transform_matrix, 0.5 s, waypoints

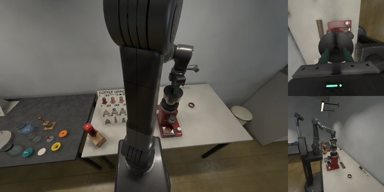R 365 -232 380, 0 0 -100, -100 0 0, 45. Base. Camera -90 -8 817, 69 -6 -72, -8 -100 0
matrix: 0.002 -1.000 -0.001 0.365 -1.000 -0.002 0.002 -0.232 -0.002 0.001 -1.000 0.380; gripper: 0.045
base: 0.000 0.000 0.000

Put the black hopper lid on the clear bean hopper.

matrix: 0.002 -1.000 -0.001 0.365 -1.000 -0.002 0.002 -0.233 -0.002 0.001 -1.000 0.412
